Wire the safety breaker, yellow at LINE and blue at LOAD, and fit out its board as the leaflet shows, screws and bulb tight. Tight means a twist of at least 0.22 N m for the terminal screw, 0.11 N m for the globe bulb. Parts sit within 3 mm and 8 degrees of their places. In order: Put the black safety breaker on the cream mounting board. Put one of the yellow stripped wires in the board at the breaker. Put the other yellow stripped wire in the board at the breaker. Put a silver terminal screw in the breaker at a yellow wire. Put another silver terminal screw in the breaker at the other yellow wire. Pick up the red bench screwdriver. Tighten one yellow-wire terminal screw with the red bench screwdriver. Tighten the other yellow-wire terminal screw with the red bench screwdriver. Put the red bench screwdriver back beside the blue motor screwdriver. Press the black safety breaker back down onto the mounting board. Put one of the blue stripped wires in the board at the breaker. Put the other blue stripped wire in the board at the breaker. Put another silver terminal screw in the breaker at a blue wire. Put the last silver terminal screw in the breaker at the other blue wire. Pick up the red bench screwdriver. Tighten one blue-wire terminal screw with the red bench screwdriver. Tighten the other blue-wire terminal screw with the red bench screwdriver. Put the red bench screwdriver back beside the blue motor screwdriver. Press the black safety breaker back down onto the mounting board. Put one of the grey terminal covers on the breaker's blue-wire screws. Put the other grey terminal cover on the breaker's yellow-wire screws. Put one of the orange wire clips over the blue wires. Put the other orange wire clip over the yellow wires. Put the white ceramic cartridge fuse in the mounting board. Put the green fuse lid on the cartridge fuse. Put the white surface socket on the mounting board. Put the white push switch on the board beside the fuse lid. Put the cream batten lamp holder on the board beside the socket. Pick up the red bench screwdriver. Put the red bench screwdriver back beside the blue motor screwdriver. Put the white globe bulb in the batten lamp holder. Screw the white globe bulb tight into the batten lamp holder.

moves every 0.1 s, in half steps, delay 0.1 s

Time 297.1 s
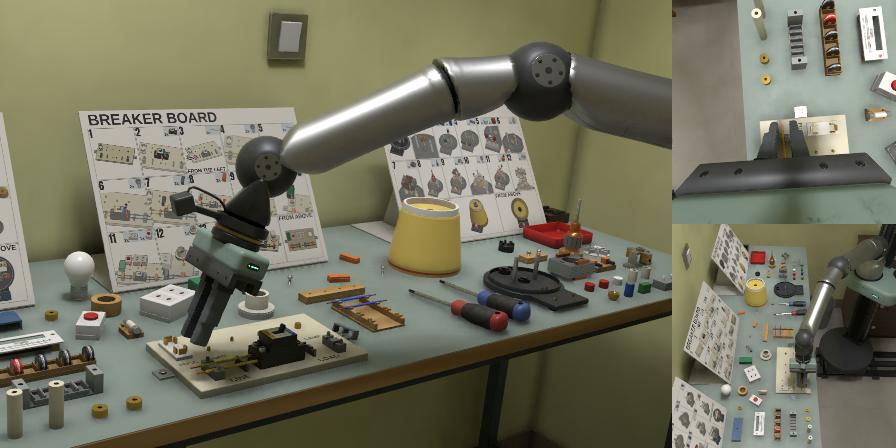C515 R465610500466591475440500580015e568524528

R504470511
hold
hold
hold
R521496529499500502500
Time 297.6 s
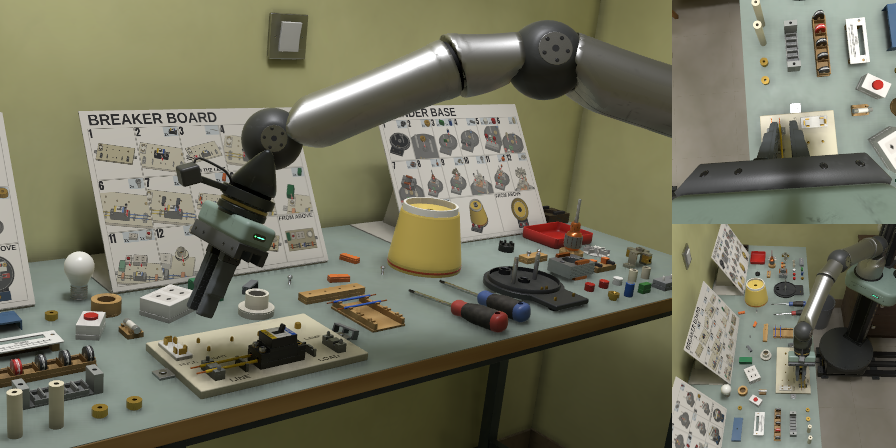C515 R466602503466591475440500580015e569518530

R542496557498500503500
R551494572
R552498567498500503500e535452570
R551498565498500503500
R552498567498500503500
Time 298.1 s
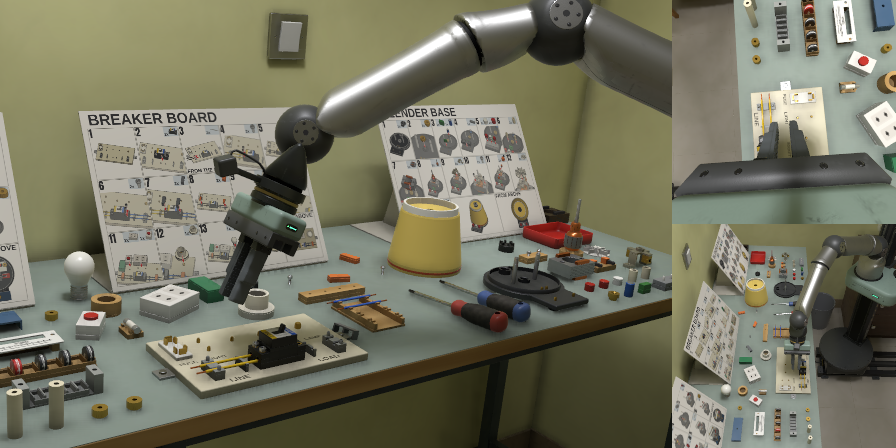C515 R475601515464590474440500580015e576507544

R550498563498500503500
R550496563498500503500
R551494565498500503500
R550496563496500502500
R550504563
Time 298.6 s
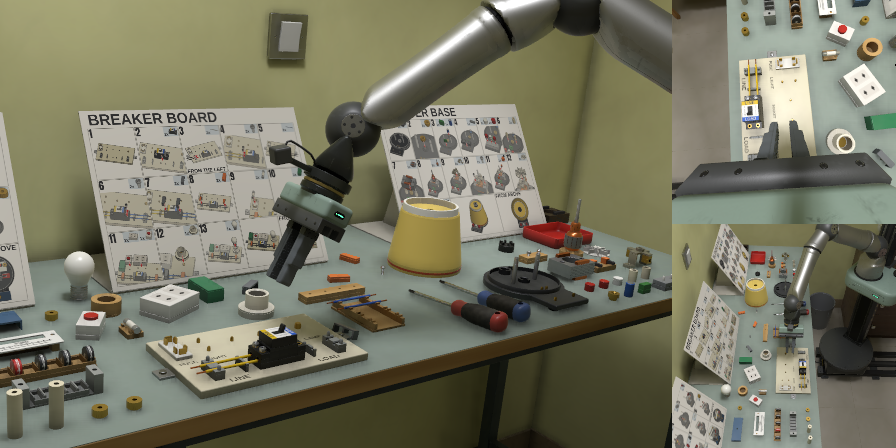C515 R491600535460587472441499580015e587498560

R552512563
R554514561
R554512561
R555514560
R553516559
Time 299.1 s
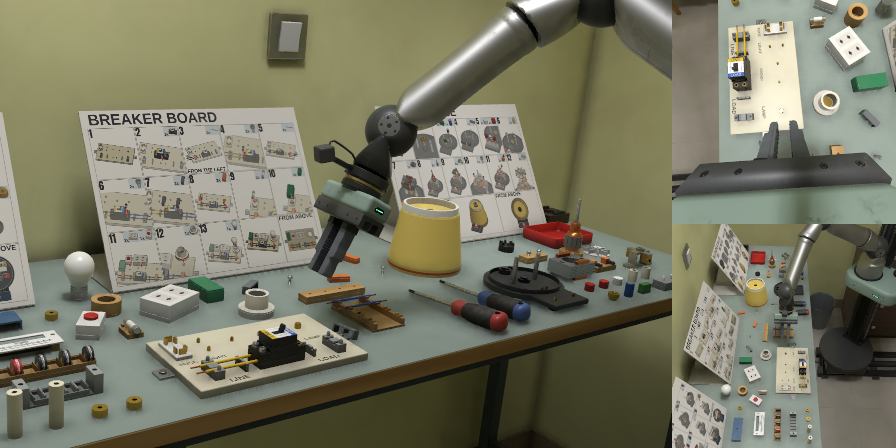C515 R505602552460587471441500581015e598495574

R552516560
R548520559
R532530540
R518542516
R510548507
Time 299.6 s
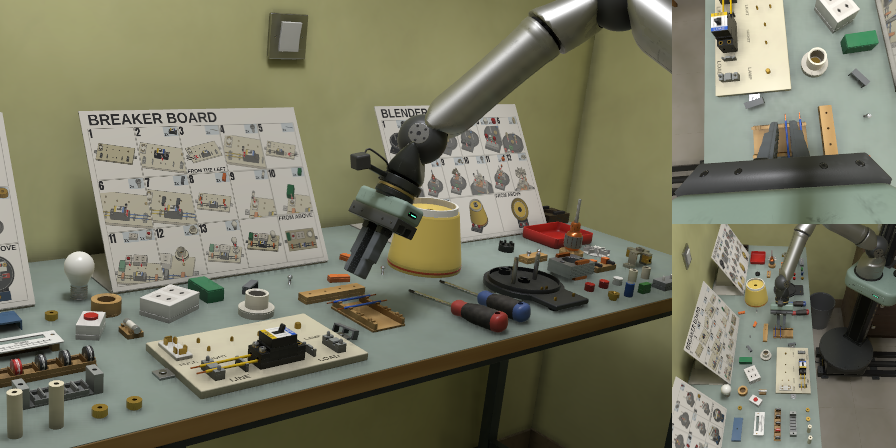C515 R518608567460587470441500581015e608497585

R508544509
R506526505
R503508500
hold
hold
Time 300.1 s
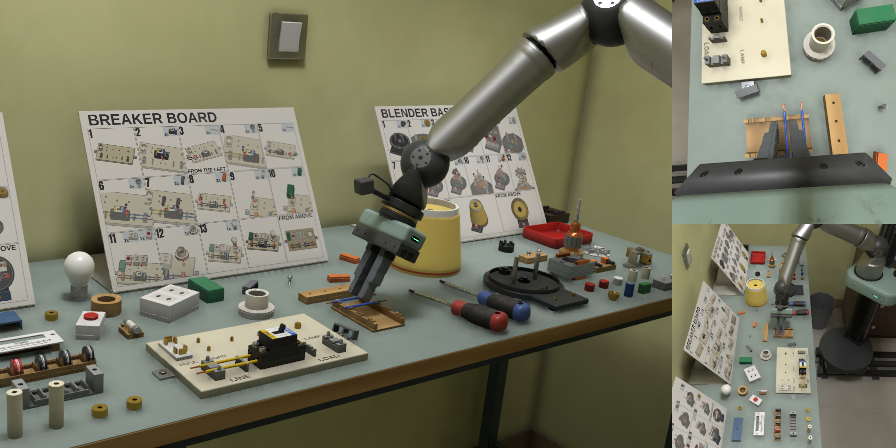C515 R520616568460587470441500581015e607502587

R499508502
R499516504
R499518504
R500514503
hold
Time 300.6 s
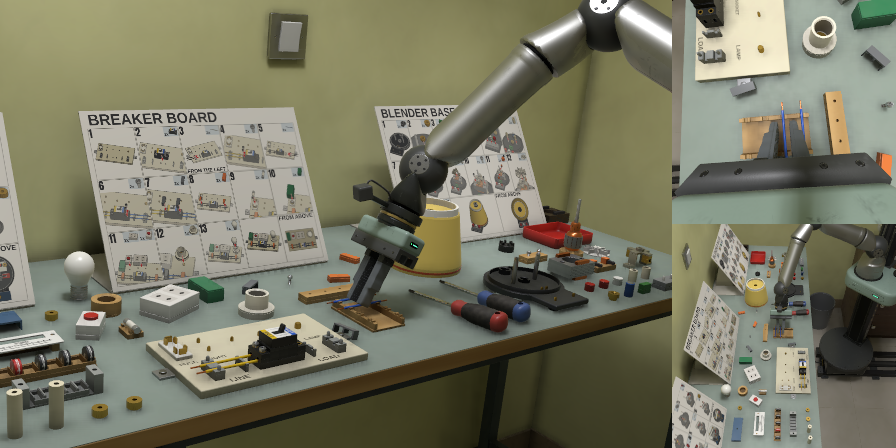C515 R520619569460587470441500580015e606504588

R500502500
hold
hold
R500500500501500498485
hold
hold
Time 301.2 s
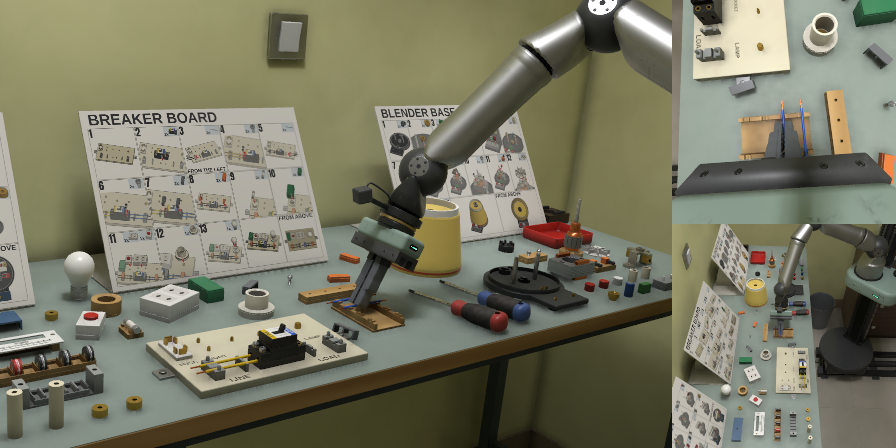C515 R520620569461587471441500581003e605505588

hold
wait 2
R499486502
R498468499
R494448485
R486438466
